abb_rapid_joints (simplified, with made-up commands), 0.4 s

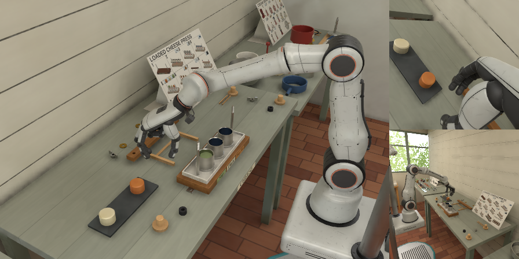R joints -8 6 109 3 34 -27, 640 121 958, 0 0 -100, 95 30 -1, 60, tips 21 26 176, 34 107 178, 9 107 177, -14 57 94, -30 56 84. Torso joints 419. Camera 95 1032 1772, 34 -75 -56, -91 -41 0
MoveAbsJ [-7.5,5.7,109.1,3.3,34.1,-27.4], v10, fine, tool0;
g_MoveTo 59.8;
Set_thumb [21.1,26.2,176.2];
Set_index [33.8,107.2,177.9];
Set_middle [9.0,107.3,177.5];
Set_ring [-14.0,56.9,93.8];
Set_little [-30.1,55.5,84.4];
Set_torso [418.6];

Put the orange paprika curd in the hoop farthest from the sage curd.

MoveAbsJ [-13.9,14.6,102.6,3.3,30.4,-23.8], v300, fine, tool0;
Set_thumb [21.2,26.2,176.2];
Set_index [33.8,106.6,177.9];
Set_middle [8.9,106.5,177.4];
Set_ring [-14.1,56.9,93.1];
Set_little [-30.4,55.3,84.7];
